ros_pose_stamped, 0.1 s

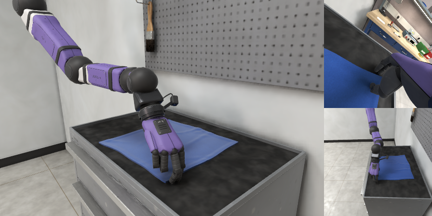R 706 111 15, -4 1 -100, 99 -16 -4, 34, tips 15 23 122, 23 72 123, 7 72 123, -9 32 78, -18 32 71. Base. Camera 1088 -210 321, -76 60 -27, 62 78 -2
pose: {position: {x: 0.7064, y: 0.1105, z: 0.0155}, orientation: {x: -0.763, y: -0.646, z: 0.015, w: 0.016}}
gripper: {position: 0.0339}
thumb: {thumb_x: 0.0154, thumb_y: 0.0228, thumb_z: 0.1220}
index: {index_x: 0.0235, index_y: 0.0716, index_z: 0.1228}
middle: {middle_x: 0.0069, middle_y: 0.0716, middle_z: 0.1226}
ring: {ring_x: -0.0087, ring_y: 0.0317, ring_z: 0.0784}
little: {little_x: -0.0182, little_y: 0.0322, little_z: 0.0705}
base: {forward: 0.0000, left: 0.0000, turn_left: 0.000}

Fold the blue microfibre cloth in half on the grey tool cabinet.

pose: {position: {x: 0.7024, y: 0.1111, z: 0.0130}, orientation: {x: -0.763, y: -0.646, z: 0.015, w: 0.017}}
gripper: {position: 0.0266}
thumb: {thumb_x: 0.0153, thumb_y: 0.0261, thumb_z: 0.1221}
index: {index_x: 0.0235, index_y: 0.0676, index_z: 0.1229}
middle: {middle_x: 0.0058, middle_y: 0.0683, middle_z: 0.1226}
ring: {ring_x: -0.0087, ring_y: 0.0316, ring_z: 0.0779}
little: {little_x: -0.0179, little_y: 0.0325, little_z: 0.0714}
base: {forward: -0.0002, left: 0.0000, turn_left: 0.000}
